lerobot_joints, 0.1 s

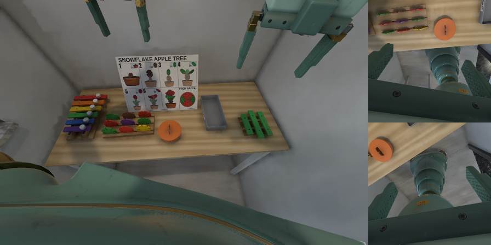R joints 128 28 -97 102 -97 113 -144, 400 -95 471, 0 0 -100, 0 -100 0, 110. L joints 134 47 -110 96 158 -120 87, 451 266 474, 0 0 -100, 0 -100 0, 110. Torso joints 394. Base. Camera 115 18 637, 52 14 -84, 25 -97 0
{"right_j1.pos": 128.0, "right_j2.pos": 28.0, "right_j3.pos": -97.0, "right_j4.pos": 102.2, "right_j5.pos": -96.9, "right_j6.pos": 113.4, "right_j7.pos": -144.2, "right_grip.pos": 100, "left_j1.pos": 133.9, "left_j2.pos": 47.2, "left_j3.pos": -110.1, "left_j4.pos": 96.1, "left_j5.pos": 157.8, "left_j6.pos": -120.0, "left_j7.pos": 86.9, "left_grip.pos": 100, "t1.pos": 393.6, "forward.pos": 0.0, "left.pos": 0.0, "turn_left.pos": 0.0}

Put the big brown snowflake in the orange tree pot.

{"right_j1.pos": 128.0, "right_j2.pos": 27.8, "right_j3.pos": -97.0, "right_j4.pos": 102.0, "right_j5.pos": -96.9, "right_j6.pos": 113.4, "right_j7.pos": -144.2, "right_grip.pos": 100, "left_j1.pos": 131.4, "left_j2.pos": 49.5, "left_j3.pos": -109.4, "left_j4.pos": 98.0, "left_j5.pos": 154.2, "left_j6.pos": -118.4, "left_j7.pos": 84.3, "left_grip.pos": 73, "t1.pos": 393.5, "forward.pos": 0.1, "left.pos": -0.1, "turn_left.pos": 0.0}
